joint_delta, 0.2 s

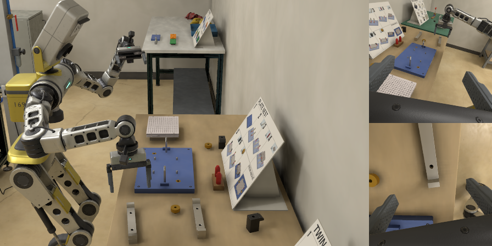R joints 68 79 -55 83 -100 100 80, 412 -537 108, 4 -7 -100, -98 -19 -3, 110. L joints 37 43 11 117 -62 86 -25, 373 193 320, 20 -96 -22, -98 -19 -5, 110. Torso joints 380. Base. Camera 532 -1764 869, 4 92 -40, 100 -4 1

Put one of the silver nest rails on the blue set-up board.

R515498498504432510505500
